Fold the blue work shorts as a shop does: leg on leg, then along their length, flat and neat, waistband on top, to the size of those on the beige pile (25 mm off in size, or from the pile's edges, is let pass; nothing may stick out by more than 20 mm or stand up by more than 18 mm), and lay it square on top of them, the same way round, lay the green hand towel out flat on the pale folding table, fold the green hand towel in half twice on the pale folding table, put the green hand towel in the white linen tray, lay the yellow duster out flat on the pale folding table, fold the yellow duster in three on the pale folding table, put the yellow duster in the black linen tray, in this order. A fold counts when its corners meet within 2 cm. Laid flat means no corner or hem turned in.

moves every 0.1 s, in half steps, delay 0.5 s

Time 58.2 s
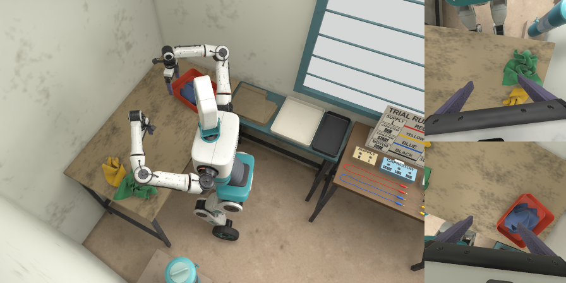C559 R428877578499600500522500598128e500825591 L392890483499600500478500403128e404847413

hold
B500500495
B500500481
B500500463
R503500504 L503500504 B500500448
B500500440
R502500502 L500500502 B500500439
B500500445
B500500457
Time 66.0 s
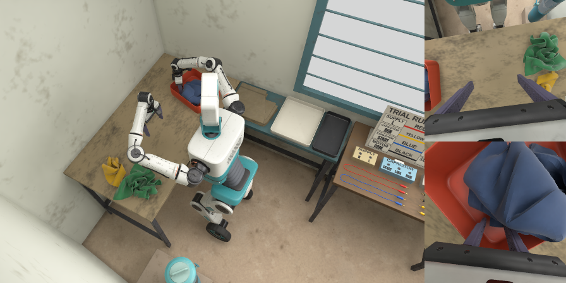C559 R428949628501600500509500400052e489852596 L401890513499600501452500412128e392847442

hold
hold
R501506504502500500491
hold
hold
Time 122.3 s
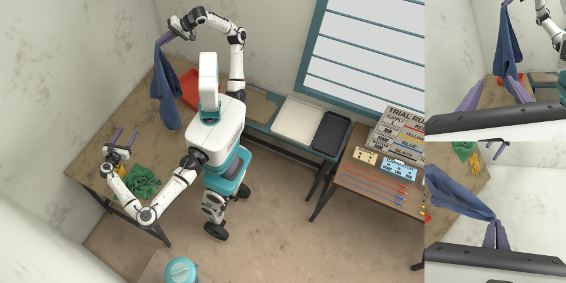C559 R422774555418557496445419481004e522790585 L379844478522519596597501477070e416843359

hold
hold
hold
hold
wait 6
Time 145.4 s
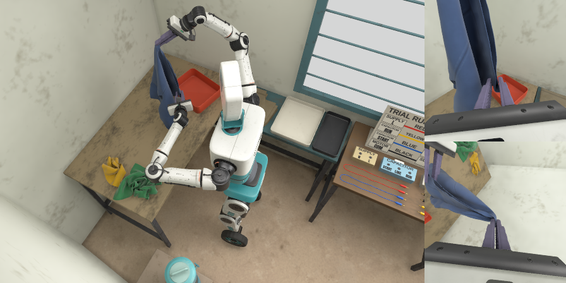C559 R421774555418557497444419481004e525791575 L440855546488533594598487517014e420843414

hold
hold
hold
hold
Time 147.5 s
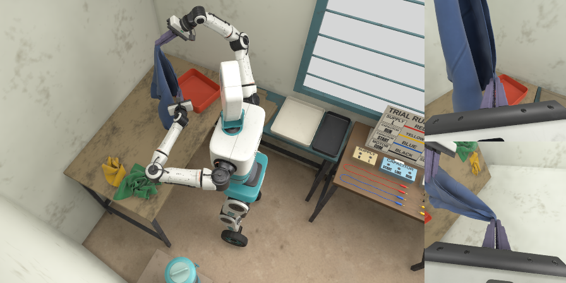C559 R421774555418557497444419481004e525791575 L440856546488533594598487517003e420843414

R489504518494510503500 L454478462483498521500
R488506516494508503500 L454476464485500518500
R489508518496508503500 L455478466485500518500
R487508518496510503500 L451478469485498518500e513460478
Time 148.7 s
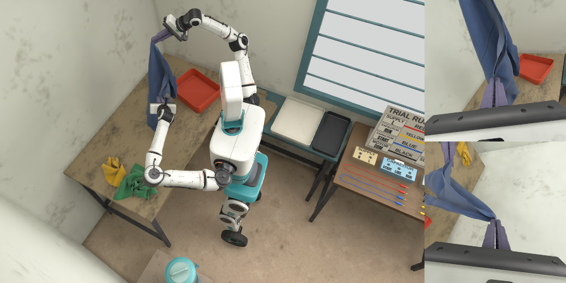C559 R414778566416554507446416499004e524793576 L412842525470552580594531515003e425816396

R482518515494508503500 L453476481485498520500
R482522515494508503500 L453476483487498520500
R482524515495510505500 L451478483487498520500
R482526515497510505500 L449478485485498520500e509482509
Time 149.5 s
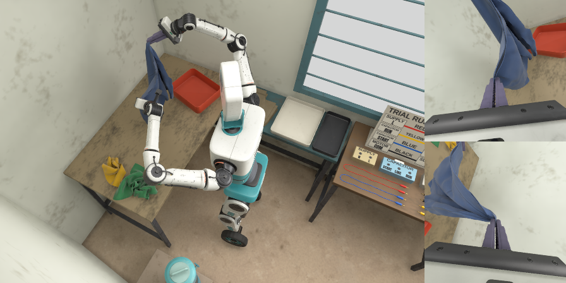C559 R406785573416552513449415511004e522795577 L392832516454557568581558507003e427809396

R480542515497510505500 L447476494487500522500
R480546515495510505500 L447476494487498520500
R478548515495508505500e492522511 L445476494487498520500
R478550515496508503500 L445476498487498520500
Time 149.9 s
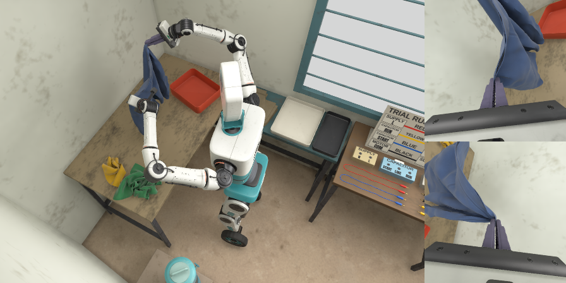C559 R401793577415550518453414518004e521799580 L379827513444557560571571500003e429806400

R478552513496508503500 L445476498487498520500
R478552513495508505500 L443474498487498522500
R480550515495508505500 L448476502487500520500
R487530510 L468486503492500513500
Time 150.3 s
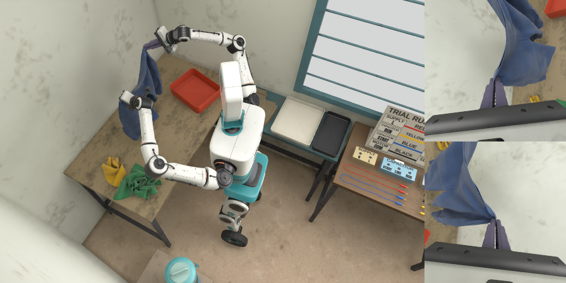C559 R397802581415548522457413524004e521802582 L367822512435554554559580491003e430805405

R496510503500502500500
hold
hold
hold
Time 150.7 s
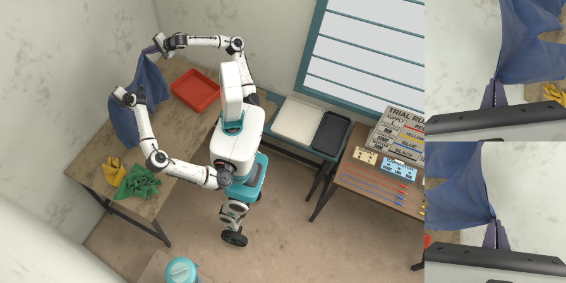C559 R392814584415547526461413530004e519805583 L355817511427549548547587483003e430804412

hold
hold
hold
hold
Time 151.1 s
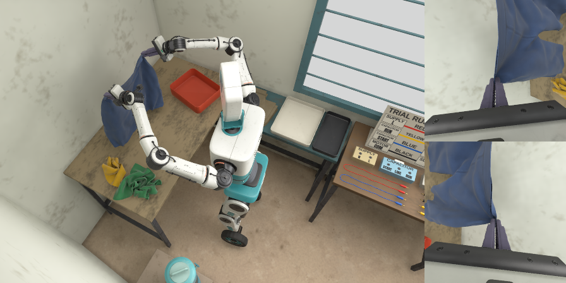C559 R391816585416547527461413531004e518806583 L353816512425547547543588481003e430804412

hold
hold
hold
hold
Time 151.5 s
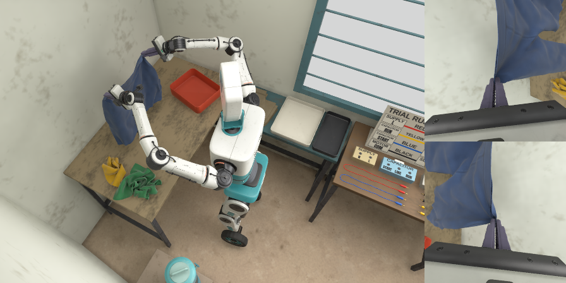C559 R391816585416547527461413531004e518806583 L353816512425547547543588481003e430804413

hold
hold
hold
hold
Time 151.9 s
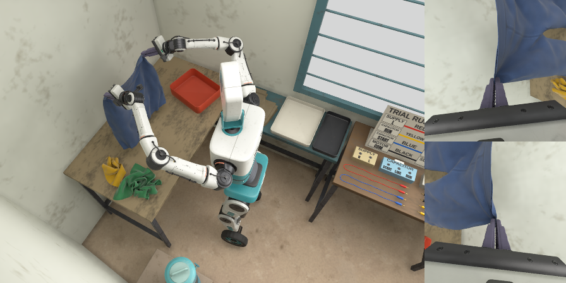C559 R391816585416547527461413531004e518806583 L353816512425547547543588481003e430804413

hold
hold
hold
hold
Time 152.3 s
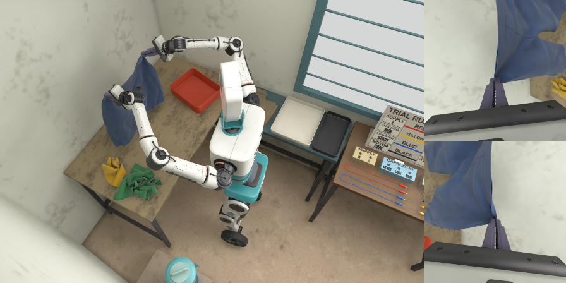C559 R391816585416547527461413531004e518806583 L353816512425547547543588481003e430804413

hold
hold
hold
hold
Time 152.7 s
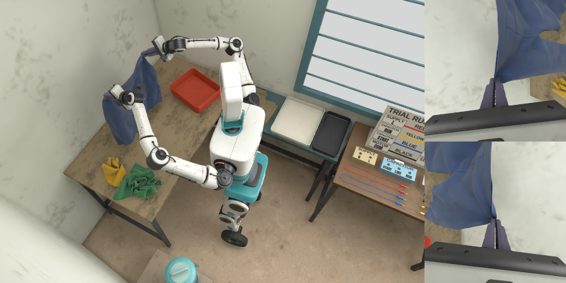C559 R391816585416547527461413531004e518806583 L353816512425547547543588481003e430804413

hold
hold
hold
hold
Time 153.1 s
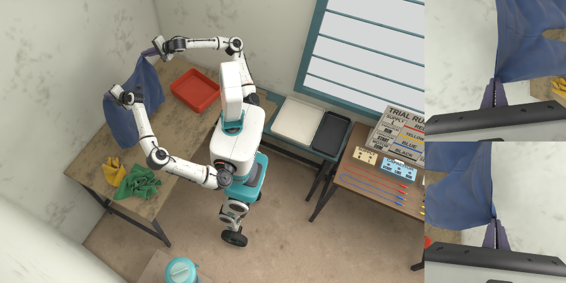C559 R391816585416547527461413531004e518806583 L353816512425547547543588481003e430804413

hold
hold
hold
hold
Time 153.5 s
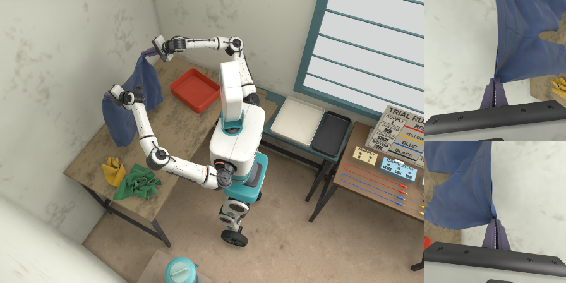C559 R391816585416547527461413531004e518806583 L353816512425547547543588481003e430804413

hold
hold
hold
hold
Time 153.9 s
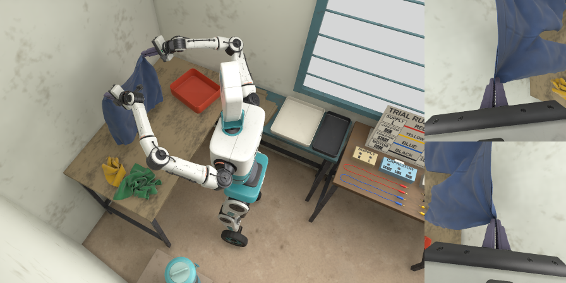C559 R391816585416547527461413531004e518806583 L353816512425547547543588481003e430804413

hold
hold
hold
hold
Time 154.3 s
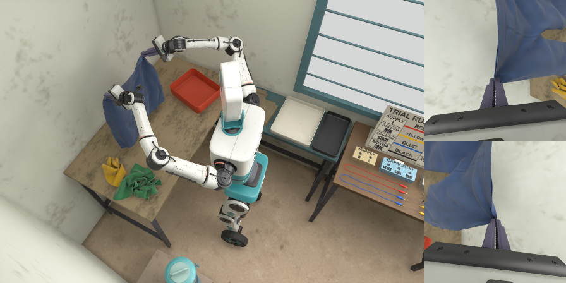C559 R391816585416547527461413531004e518806583 L353816512425547547543588481003e430804413

hold
hold
hold
hold
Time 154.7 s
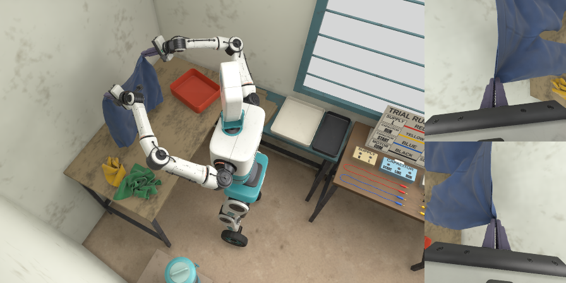C559 R391816585416547527461413531004e518806583 L353816512425547547543588481003e430804413

hold
hold
hold
hold
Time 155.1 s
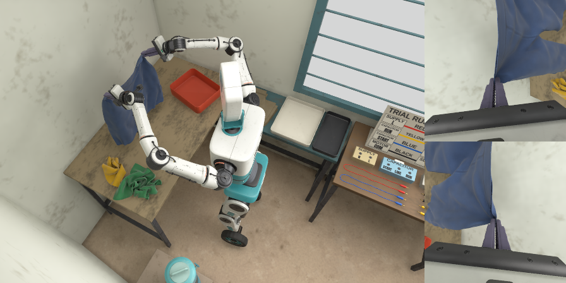C559 R391816585416547527461413531004e518806583 L353816512425547547543588481003e430804413

hold
hold
hold
hold
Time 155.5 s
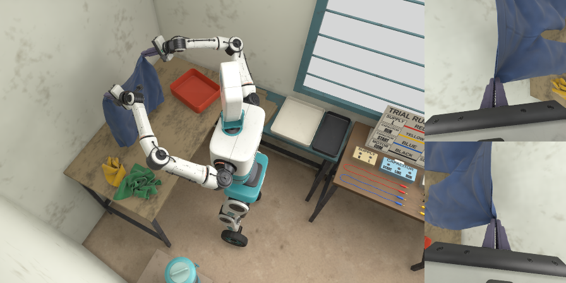C559 R391816585416547527461413531004e518806583 L353816512425547547543588481003e430804413

hold
hold
hold
hold
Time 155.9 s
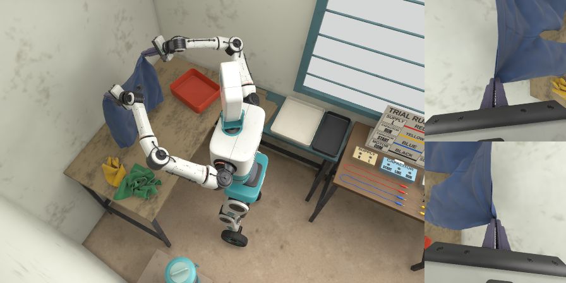C559 R391816585416547527461413531004e518806583 L353816512425547547543588481003e430804413

hold
hold
hold
hold
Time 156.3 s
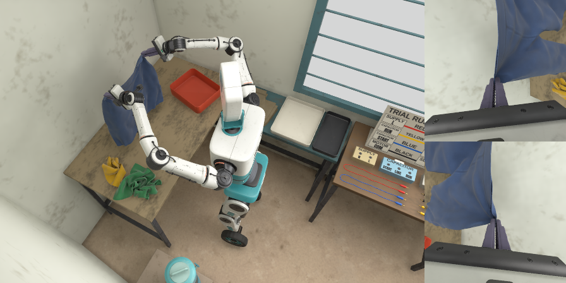C559 R391816585416547527461413531004e518806583 L353816512425547547543588481003e430804413

hold
hold
hold
hold
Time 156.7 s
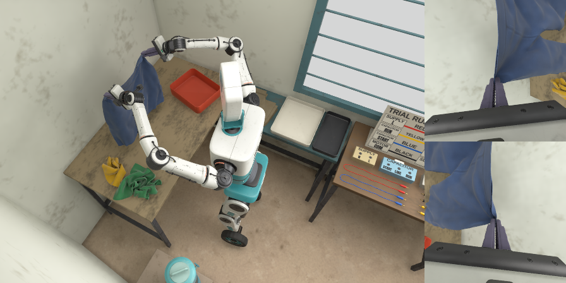C559 R391816585416547527461413531004e518806583 L353816512425547547543588481003e430804413

hold
hold
hold
hold
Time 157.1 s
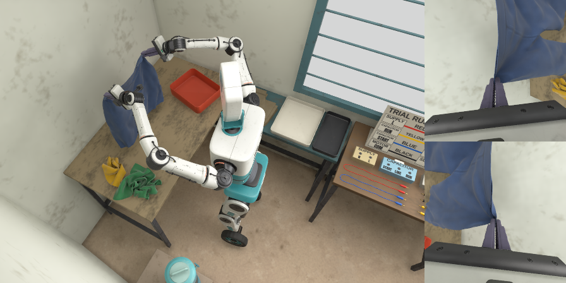C559 R391816585416547527461413531004e518806583 L353816512425547547543588481003e430804413

hold
hold
hold
hold
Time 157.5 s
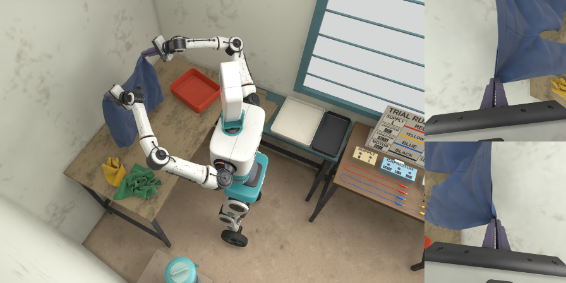C559 R391816585416547527461413531004e518806583 L353816512425547547543588481003e430804413

hold
hold
R464504519501500506500 L464502517503500504500
R429508539504500512500 L431506537505500509500
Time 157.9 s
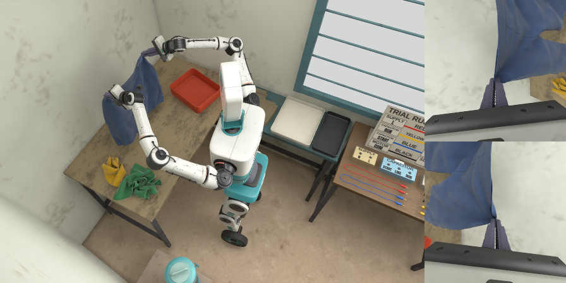C559 R391816585416547527461413531004e518806583 L353816512425547547543588481003e430804413

R418518545504500514500e448520492 L419516542508500511500
R429518539504502514500 L429516537508500513500
R444516531504502516500 L442514529508500515500
R453518523504500516500 L453518525508500515500
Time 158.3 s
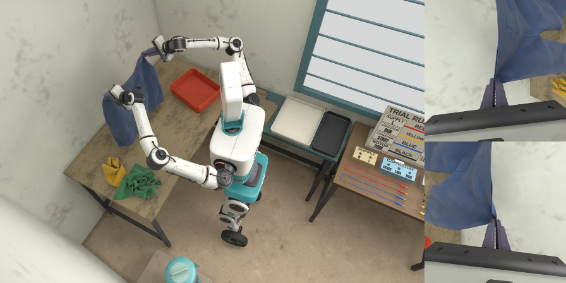C559 R390816585415546527462413531004e517806583 L352816512425546547543588481003e430805415

R461526520504500514500 L461524522508500513500
R470528517506500513500 L468526517508500513500
R481526511506500513500e495512505 L479526509508498513500
R493528505504500512500 L490528503508500511500
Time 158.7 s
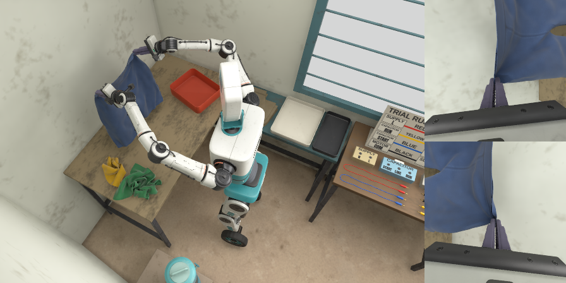C559 R374820594412538528470409529004e506810581 L336819521422539549537592486003e429814428

R504536497501500504500e507506507 L504536497503500504500
R513546492497500496500 L513544492497500496500
R524548486497500492500e517498508 L524548486495500493500
R534552483497500490500 L532554483495500491500e490494463
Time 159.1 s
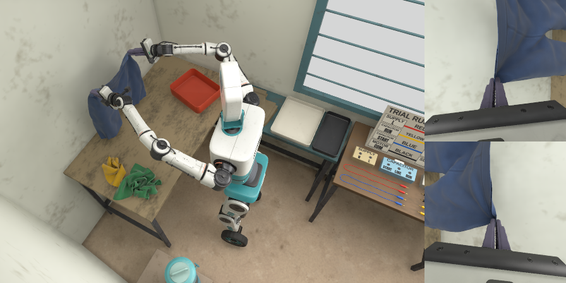C559 R366826598409529529479406525004e503813581 L328825525419529551528595491003e428820432

R537552480496500488500 L536554481494500489500
R539554480496500484500 L537554478492500487500
R543558477495500482500e523486503 L543556477490500485500
R547558475493500483500 L547558475489500483500
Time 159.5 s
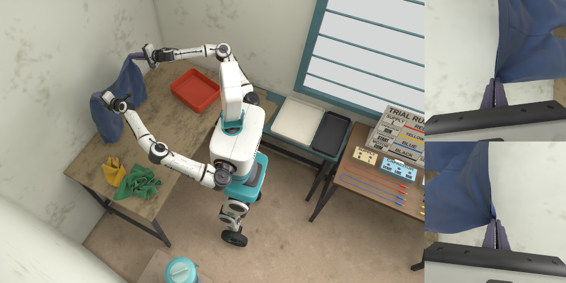C559 R367834597408527529480405525004e505815583 L329833524418527551527596492003e426821426

R553558474493500483500 L552558472489500483500
R556560471495500482500 L556558469490500485500
R558560469495500482500 L558560469490500485500
R560556467493500483500 L560560469489500483500
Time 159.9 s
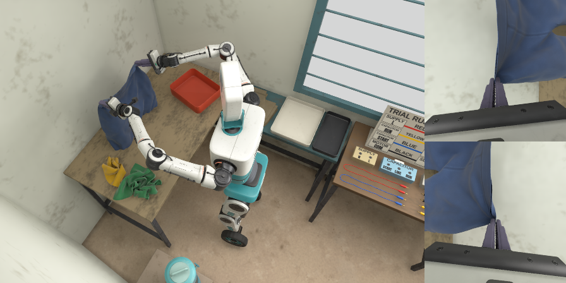C559 R375846593411537528471408528004e510814585 L337845520421537549535593487003e424820418

R562560467493500483500 L562558469489500483500e500494472
R564560466495500482500 L562558469492500485500
R564560468495500482500 L562558469492500485500
R564558468493500483500 L562560467489500483500
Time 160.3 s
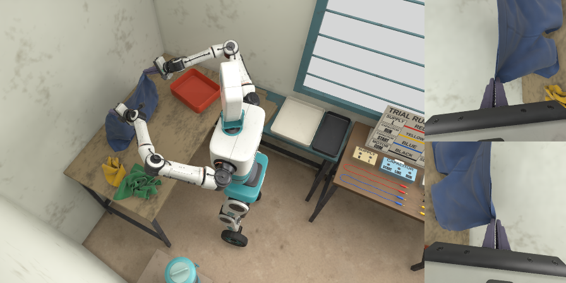C559 R387859587417548527460414531004e516814587 L349858514426548546545587480003e423820410

R562558467493500481500 L562560467489500483500e501498482
R562558467495500481500 L562560467490500485500
R560560469495500482500e511514506 L560558467490500485500
R558560469493500483500 L560560467489500483500
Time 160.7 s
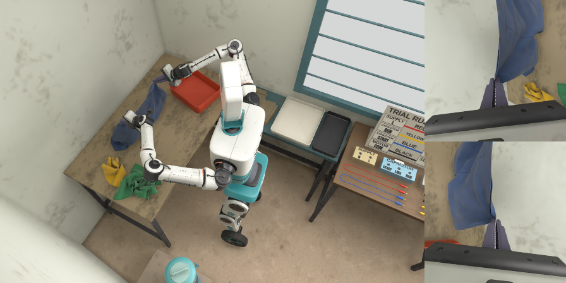C559 R401872580423559524450421535004e522815589 L362871507432559543554580475003e423820404

R556560469493500483500 L558560471489500483500
R554558472495500482500 L554560472490500485500
R556560471495500482500 L554562470492500485500
R556560471496500484500 L556562469492500485500
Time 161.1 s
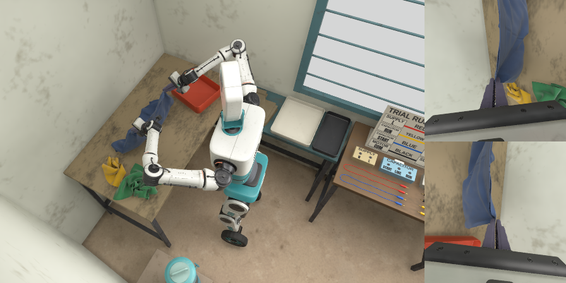C559 R414885572432570522440429537004e526817590 L375884500439569538562572469003e423821400

R556560469494500485500e491496497 L556560471490500485500e498510498
R554560472493500483500 L556560471490500485500
R552558472495500482500 L554558472492500485500
R554558472495500482500e477492493 L552558470492500485500
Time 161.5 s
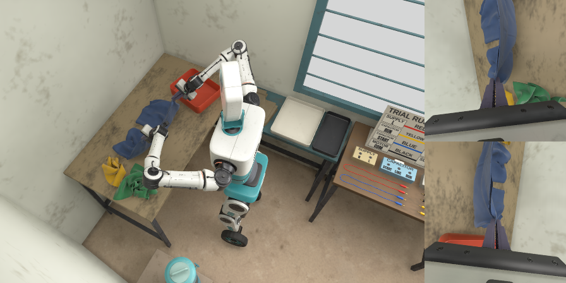C559 R426898566441578519432439540003e526819591 L388897493447578533570562464003e422824398

R553554474496500484500 L550554472490500485500
R551550474494500485500 L551552474490500485500
R549550475494500485500e476494491 L551548476492500487500
R547546475494500487500 L549546477494500489500e498516502
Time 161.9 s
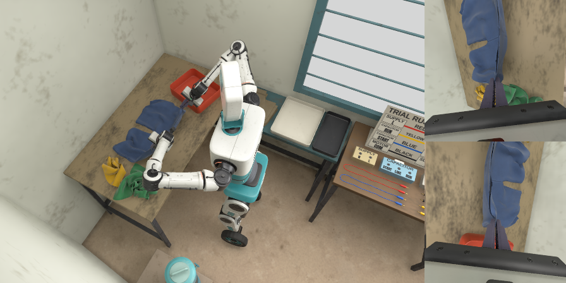C559 R438911560450585515425449543003e524819591 L400910486456585527576552460003e421828397

R543542477494500489500e481506497 L545544477495500491500
R543542477495500491500 L543542479495500491500
R541542478495498491500e473502492 L543542479495500491500
R541542478494498489500 L541542478492500489500
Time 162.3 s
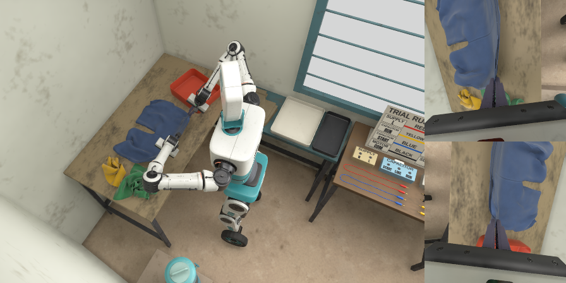C559 R450923554460591512420459545003e520818590 L411922481465591521581541457003e420832398

R541538480494500489500 L541538476492502489500
R541538480495500491500 L541536478495500491500
R541536480495500491500 L541536480495500491500
R539534478494500489500 L537536480495500491500
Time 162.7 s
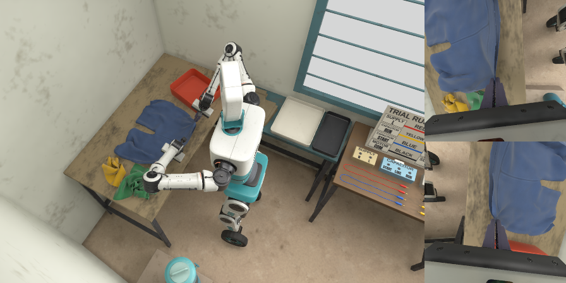C559 R459932549468594509417467546003e515820589 L421932476471594517583533456003e420836399

R537532478494500489500e477512493 L536534481494500489500
R532528483495498491500e468500487 L532528483495500491500
R521516489 L521516489495500495500
R508506497497500496500
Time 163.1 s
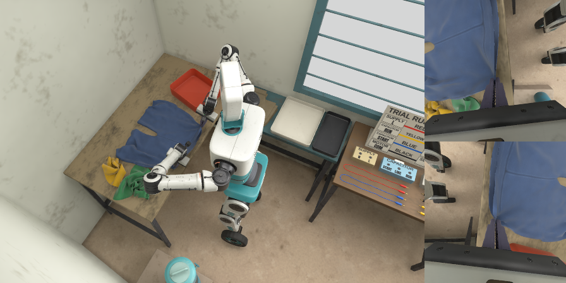C559 R468941544475597505415475546003e512824589 L430940471478597513585525455003e420841400

R502502500 L502502500500500498500
L500500500
hold
hold
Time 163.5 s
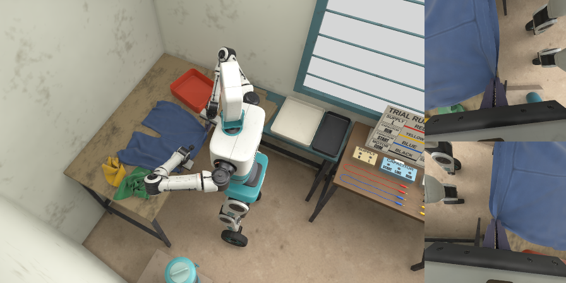C559 R475947540481598501413483547003e507826588 L437947467484598509587518453003e420845401

R500502500500500500515 L500500500500500500515
R500502500500500500513 L500500500500500500514
hold
hold
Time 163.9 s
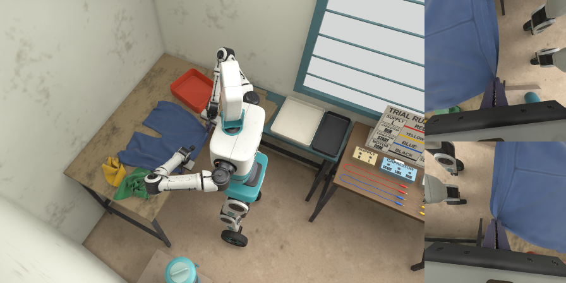C559 R476948540482598500413484547003e507826587 L437947467485599508587517453003e420845400

L500500500500500500497
L500500500500500500491
R500500500500500500517 L500500500500500500519
hold
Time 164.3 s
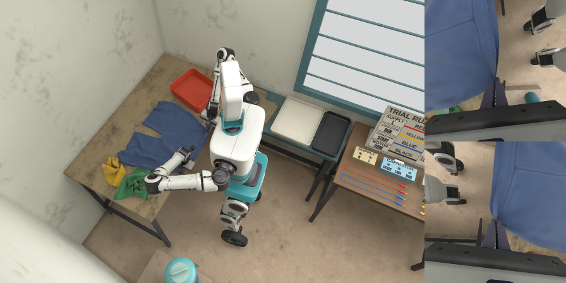C559 R476948540482598500413484547003e507826587 L437947467485598508587517453018e420845400

hold
hold
hold
hold
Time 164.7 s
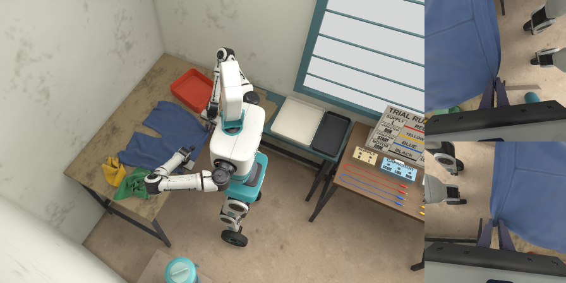C559 R476948540482598500413484547016e507826587 L437947467485598508587517453007e420845400

R500500500500500500503 L500500500500500500503
R502488500501500494500 L500490500
R504474501502500488503 L500474498500500500503
R505460503504500485500 L502458498
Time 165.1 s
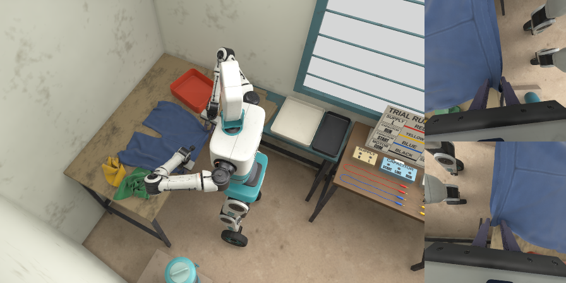C559 R476948540482598500413484547034e507826587 L437947467485598508587517453034e420845400

R507452505504502483500e503446479 L502450500
R503454508500510488500 L498452500498510500500e503460495
R496464511497522494500 L492460503496524501500
R485472520498530498500 L485466506494530501500
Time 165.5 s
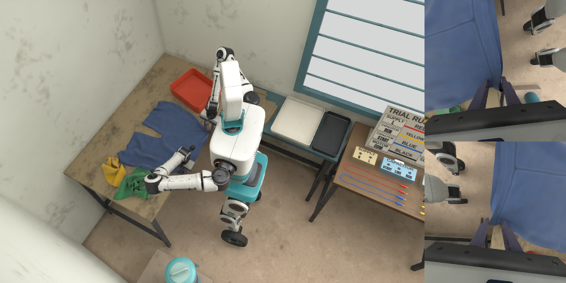C559 R476945540486599501413488547039e505821585 L437944467485599508587517453040e420843400

R474476528500532500500 L475470510494532501500
R465476536500532500500 L467470511494532501500
R458478541498532500500 L462470514494532501500
R456478543498532500500 L460472514492532503500
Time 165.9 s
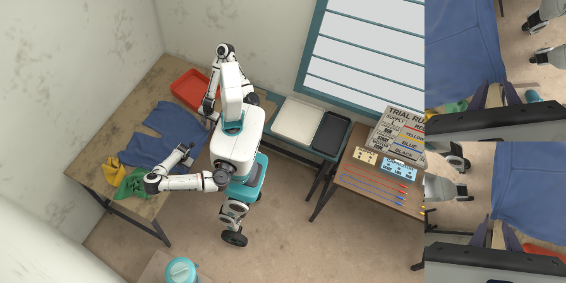C559 R477936542494600502416494554040e508812583 L437934467485599509582517446040e420835398

R454478545498532500500 L458474514492532503500
R456476543500532502500 L460472514494532501500
R457474539500532502506 L462470514494530501503
R459472534499532504500 L466470513494530503500
